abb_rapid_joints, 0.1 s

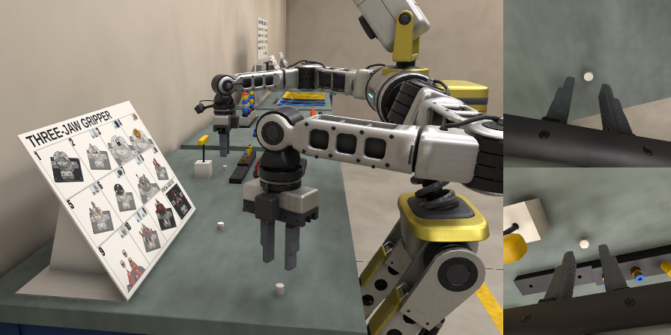R joints 94 47 -97 80 -87 87 34, 519 -287 921, 0 0 -100, -1 -100 0, 30. L joints 111 102 -108 120 -92 94 -103, 291 446 923, 0 0 -100, -86 51 0, 32. Torso joints 380. Base. Camera 242 1135 1257, 13 -96 -26, -99 -13 0
T_ROB_R: MoveAbsJ [93.8,47.0,-96.6,80.3,-87.0,86.7,33.8], vmax, fine, tool0;
T_ROB_R: g_MoveTo 30.0;
T_ROB_L: MoveAbsJ [110.7,102.0,-108.1,119.6,-92.4,93.8,-102.6], vmax, fine, tool0;
T_ROB_L: g_MoveTo 32.1;
Set_torso [379.6];
Set_base [0.0,0.0,0.0];

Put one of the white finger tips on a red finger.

T_ROB_L: MoveAbsJ [106.9,102.2,-111.5,118.5,-95.4,87.1,-103.8], vmax, fine, tool0;
T_ROB_L: g_MoveTo 26.0;
